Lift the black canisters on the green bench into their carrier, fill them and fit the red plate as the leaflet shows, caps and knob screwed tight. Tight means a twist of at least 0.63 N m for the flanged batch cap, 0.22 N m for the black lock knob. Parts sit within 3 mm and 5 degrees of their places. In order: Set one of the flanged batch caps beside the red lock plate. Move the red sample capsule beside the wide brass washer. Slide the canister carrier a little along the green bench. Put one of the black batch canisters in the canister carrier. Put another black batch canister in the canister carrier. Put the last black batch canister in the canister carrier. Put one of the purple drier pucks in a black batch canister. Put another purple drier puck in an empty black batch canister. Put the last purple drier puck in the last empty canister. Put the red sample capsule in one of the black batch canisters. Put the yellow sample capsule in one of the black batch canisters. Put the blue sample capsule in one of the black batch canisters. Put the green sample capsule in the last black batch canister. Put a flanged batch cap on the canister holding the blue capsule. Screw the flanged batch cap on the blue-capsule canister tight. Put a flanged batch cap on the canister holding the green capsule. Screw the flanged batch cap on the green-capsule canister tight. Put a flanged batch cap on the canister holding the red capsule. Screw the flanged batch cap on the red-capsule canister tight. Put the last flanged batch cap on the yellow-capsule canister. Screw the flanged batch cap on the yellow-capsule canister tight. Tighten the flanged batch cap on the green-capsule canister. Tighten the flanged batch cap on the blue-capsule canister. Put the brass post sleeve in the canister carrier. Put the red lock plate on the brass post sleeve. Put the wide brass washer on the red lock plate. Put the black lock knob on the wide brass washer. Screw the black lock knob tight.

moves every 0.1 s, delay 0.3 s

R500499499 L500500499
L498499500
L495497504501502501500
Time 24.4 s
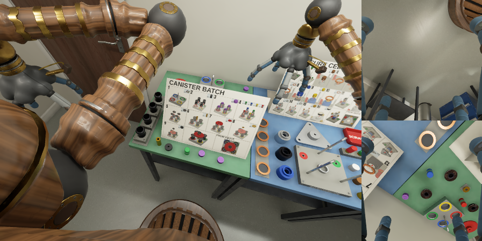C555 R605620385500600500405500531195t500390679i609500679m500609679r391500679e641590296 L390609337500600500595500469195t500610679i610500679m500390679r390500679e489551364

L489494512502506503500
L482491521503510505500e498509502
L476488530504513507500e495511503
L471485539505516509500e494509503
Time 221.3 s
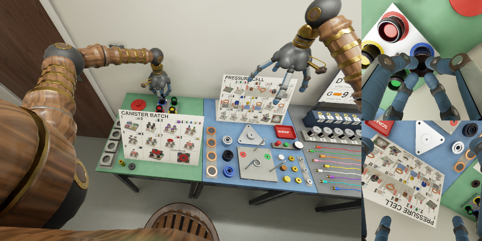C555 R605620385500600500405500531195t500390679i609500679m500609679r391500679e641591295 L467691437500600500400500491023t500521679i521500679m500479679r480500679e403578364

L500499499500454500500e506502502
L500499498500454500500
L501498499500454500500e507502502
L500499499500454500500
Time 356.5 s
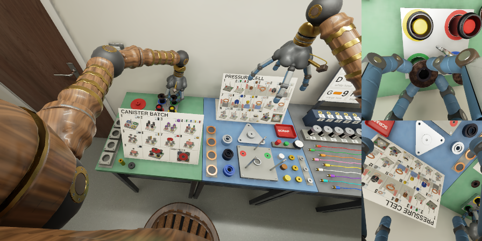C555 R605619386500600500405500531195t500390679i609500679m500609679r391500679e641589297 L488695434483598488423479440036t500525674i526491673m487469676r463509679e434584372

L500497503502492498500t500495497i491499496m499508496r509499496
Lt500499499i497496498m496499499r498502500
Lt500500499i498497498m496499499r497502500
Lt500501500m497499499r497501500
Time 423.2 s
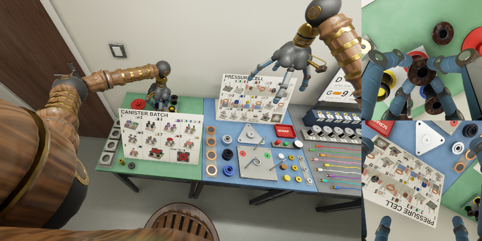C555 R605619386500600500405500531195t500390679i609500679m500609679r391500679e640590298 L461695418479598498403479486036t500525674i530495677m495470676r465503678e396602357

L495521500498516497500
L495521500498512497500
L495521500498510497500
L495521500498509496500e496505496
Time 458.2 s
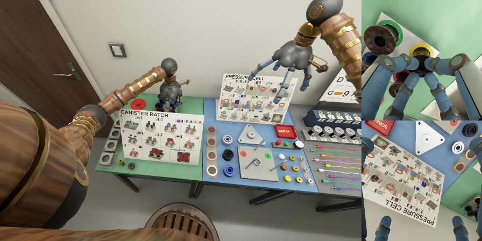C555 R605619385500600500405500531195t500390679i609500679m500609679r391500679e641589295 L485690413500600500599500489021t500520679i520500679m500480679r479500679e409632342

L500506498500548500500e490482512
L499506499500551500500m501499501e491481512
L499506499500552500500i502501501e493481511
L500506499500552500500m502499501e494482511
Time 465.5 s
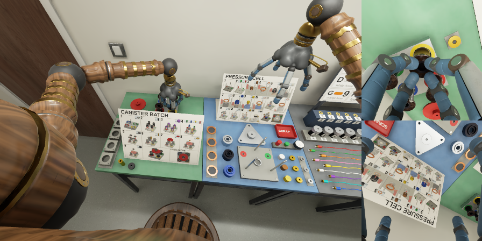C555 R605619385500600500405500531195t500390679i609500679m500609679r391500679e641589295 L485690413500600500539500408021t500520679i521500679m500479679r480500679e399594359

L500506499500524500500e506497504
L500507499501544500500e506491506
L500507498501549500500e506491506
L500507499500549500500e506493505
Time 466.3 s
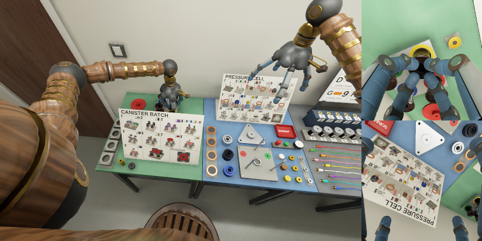C555 R605619385500600500405500531195t500390679i609500679m500609679r391500679e641589296 L485691414500600500504500400019t500519678i520499678m499480678r481500678e400590361

L499507499501549500500t500502501i502501501e505496503
L500507499501549500500m501498501e504497502
L500507499500548500500t500502501r497498501e506497503
L500507499500548500500i503501501m501497501e506497503
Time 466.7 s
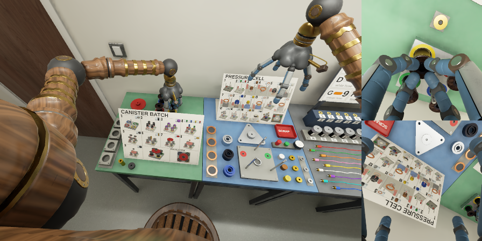C555 R605619385500600500405500531195t500390679i609500679m500609679r391500679e641589296 L485691414500600500436500423019t500520678i519500679m500481678r481501678e401586362

L500507499500549500500e506498503
L500506499500549499500m501497502e504499502
L500505499500548499500t500502502m501497502r497498502e504499502
L501504499501548499500i503500502e504498502
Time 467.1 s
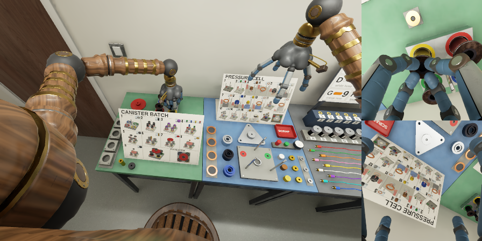C555 R605619385500600500405500531195t500390679i609500679m500609679r391500679e641589296 L485691414500600500401500485020t500520678i519500678m500481678r480500678e402583364

L501502499500537499500m500496502r497499502e502504500
L501500498500501500500e495531491
L500498498500467500500t500503501m499497501e495539489
L499498498500455500500
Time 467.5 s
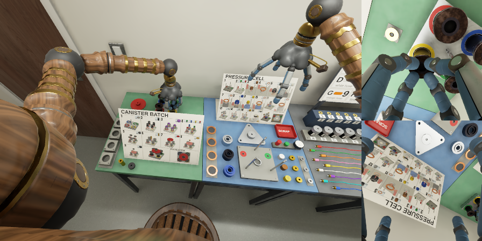C555 R605619385500600500405500531195t500390679i609500679m500609679r391500679e641589296 L485691414500600500415500553020t500520679i521500679m501480679r480499679e402581364

L500499498501453500500t500500499i499500500m499501500r500501500
L500499498501453500500t500498499i498500499m500502499r502501499e502513497
L500499499500453500500r502501499
L501499499500453500500m500502499e504512498
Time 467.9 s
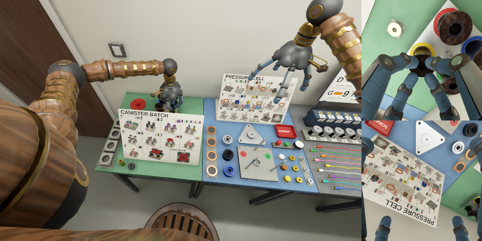C555 R605619385500600500405500531195t500390679i609500679m500609679r391500679e641589295 L485690413500600500400500509026t500523680i522500680m500477680r478499680e399593359

L500500499500453500500
L500499499500453500500e504513497
L500499498500453500500
L500499499500453500500e505513497
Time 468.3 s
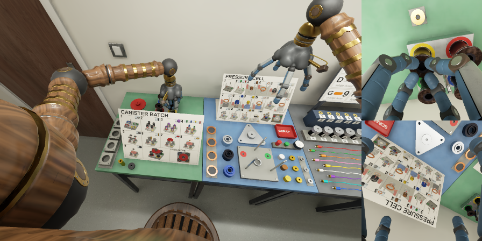C555 R605619385500600500405500531195t500390679i609500679m500609679r391500679e641589295 L485690413500600500420500440022t500521679i521500679m500479679r479500679e399598357

L500500499500453500500
L500500499501453500500e505513497
L500500498500453500500
L500499499500453500500
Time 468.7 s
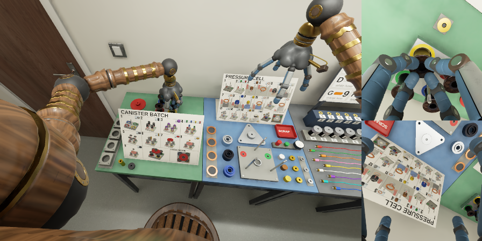C555 R605619385500600500405500531195t500390679i609500679m500609679r391500679e641589295 L485690413500600500481500402021t500521679i521500679m500480679r479500679e399604355

L500501499500453501500e508517495
L500504499500453501500
L500504499501466500500e507512497
L500502498501486500500
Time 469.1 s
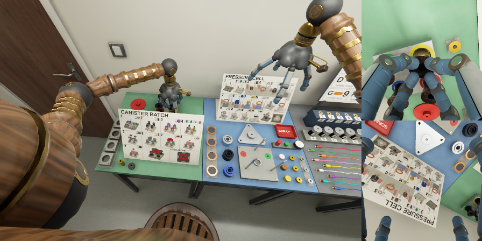C555 R605619385500600500405500531195t500390679i609500679m500609679r391500679e641589295 L485690413500600500552500415021t500521679i520500679m500480679r479500679e400611352

Li501498500r500501500
hold
hold
L499504499500516500500i500499500m499499500r499501500
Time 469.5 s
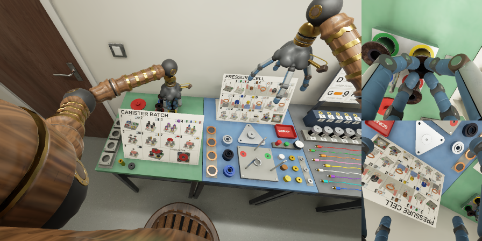C555 R605619385500600500405500531195t500390679i609500679m500609679r391500679e641589296 L485691413500600500581500442020t500520679i520501679m500480679r480499679e401614351

L499506499500537500500e502490507
L499506498500547500500i500501500e501485509
L499506499500549501500m501499501r499500501e502485508
L499506499500549501500e503486508
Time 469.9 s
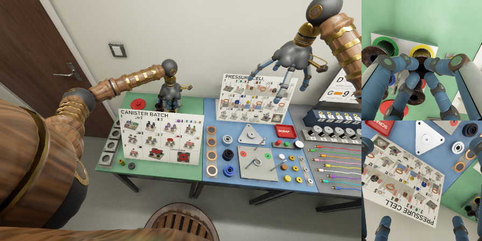C555 R605619385500600500405500531195t500390679i609500679m500609679r391500679e641589296 L485691413500600500564500423019t500519678i520499678m499480678r480500678e400612352

L499506499500549500500t500502501i501502501e502487507
L499506499500549500500m502498501e502489506
L500506499500548500500e503489506
L500506499500548500500r499499501e503488506
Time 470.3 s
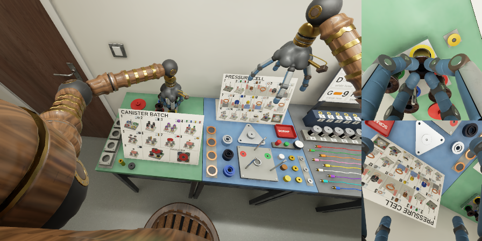C555 R605619385500600500405500531195t500390679i609500679m500609679r391500679e641589296 L485691414500600500495500400019t500520678i520500678m499481678r480501678e399605356

L500507499500549500500t500502501m501497501e504489506
L500506499501549500500i502501501r498498501e504492505
L500506499500549499500e504492505
L500507499500549499500m501497502r498497502e504491505
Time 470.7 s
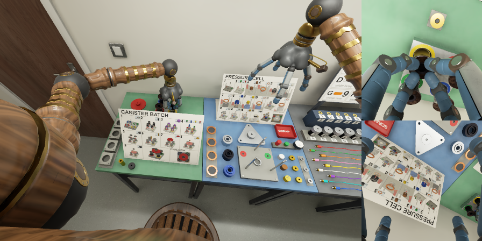C555 R605619385500600500405500531195t500390679i609500679m500609679r391500679e641589296 L485691414500600500430500429020t500520678i520500678m500481678r480502678e400598358

L500506499501548500500t500501502e505492505
L500506499500548500500i502500502m500497502e505493504
L501506499500549499500e505494504
L501504498500549499500r497496502e504493504
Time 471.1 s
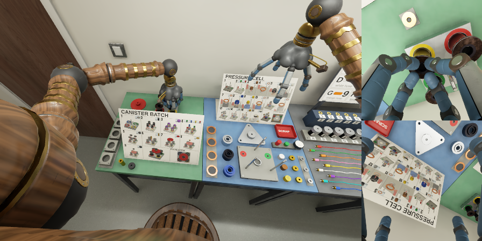C555 R605619385500600500405500531195t500390679i609500679m500609679r391500679e641589296 L485691414500600500400500494020t500520679i520501679m501480679r481501679e400593360

L500502498500537500500t500503501r496497501
L500500499500500500500t500503501i503501501
L500498498500467500500t500503501e502506499
L499498498500455500500
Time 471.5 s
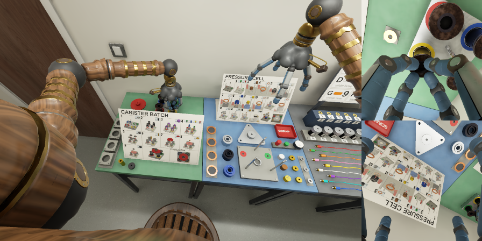C555 R605619385500600500405500531195t500390679i609500679m500609679r391500679e641589296 L485691413500600500417500556021t500520679i520499679m500479679r480500679e400589361

L499498498500453500500t500500499i500500499m499500500r501501500e502510498
L500499498501453499500t500498499i498500499m499502499r502502499
L500499499501453500500e503511498
L500500499500453500500
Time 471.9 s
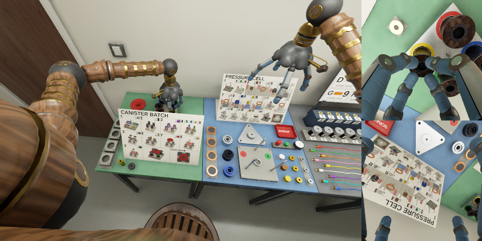C555 R605619385500600500405500531195t500390679i609500679m500609679r391500679e641589295 L485690413500600499400500499025t500522680i522500680m501478680r477498680e399592359

L501499499500453500500e504512498
L500500499500453500500
L500499499500454500500e504513497
L500499498500454500500
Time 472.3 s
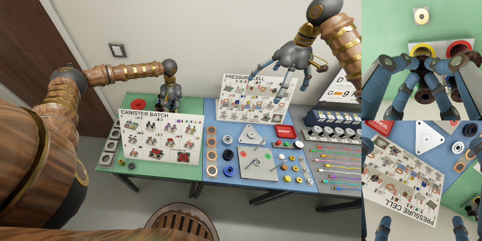C555 R605619385500600500405500531195t500390679i609500679m500609679r391500679e641589295 L485690413500600500426500432021t500520679i520500679m500479679r479500679e399597358

L500499499500453500500e505513497
L500500498500453500500
L500500499501453500500e505515496
L500500499500453500500
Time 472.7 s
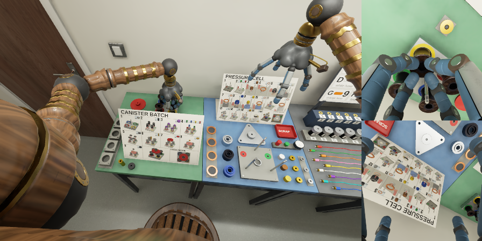C555 R605619385500600500405500531195t500390679i609500679m500609679r391500679e641589295 L485690413500600500490500401021t500520679i520500679m500479679r479500679e399603356

L500501499500452500500e507516495
L500504498500453500500
L500505499501481500500
L499506498500520501500e503494505
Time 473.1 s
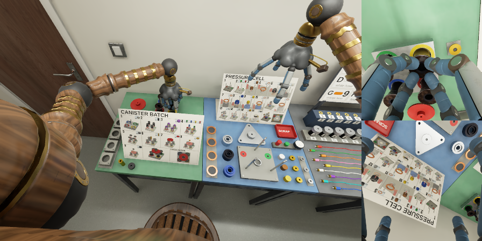C555 R605619385500600500405500531195t500390679i609500679m500609679r391500679e641589295 L485691413500600500560500420021t500520679i520500679m500479679r479500679e400610353

L499507499500542501500t500501500e502486509
L500506499500548500500e502486508
L500506498500549500500t500503501i502501501m502498501r499499501e502487507
L499506498500549500500i503502501e502487507
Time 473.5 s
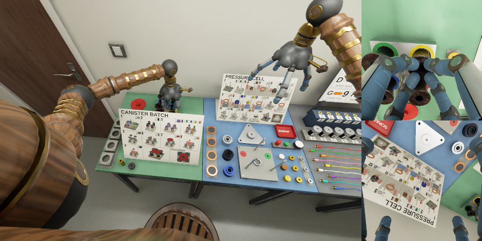C555 R605619385500600500405500531195t500390679i609500679m500609679r391500679e641589296 L485691414500600500550500414018t500518678i519499678m498481678r481501678e400609354

L499506498500549500500i503503501m503497501e503488507
L499506498500549500500t500503502r498498502e504489507
L500506499500549500500i503503502m502497502e505491506
L499506499500549500500t500504503i504503502m502497502e505491506
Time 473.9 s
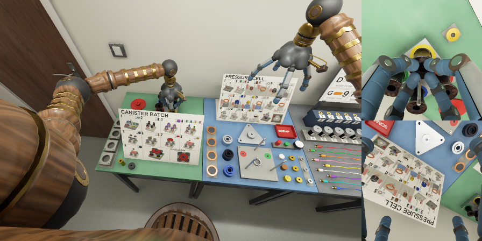C555 R605619385500600500405500531195t500390679i609500679m500609679r391500679e641589296 L485691414500600501479501402018t500519678i519499678m499481678r481501678e399602357

L499504499500548500500m502497502r496497502e505490506
L499502498500548501500t500505503m502496502r496497502e505490506
L499502498500534500500
L499502498500514500500i502501502
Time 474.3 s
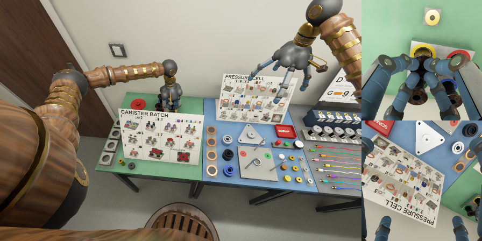C555 R605619385500600500405500531195t500390679i609500679m500609679r391500679e641589296 L485691414500600500419500441019t500519678i520500678m500481679r481500678e399596359

L499503499500504500500i502500501r497499501
Li501500501
Lt500505501m500498501
L501498499498501507500t500511501i508499501m500492501r491500501
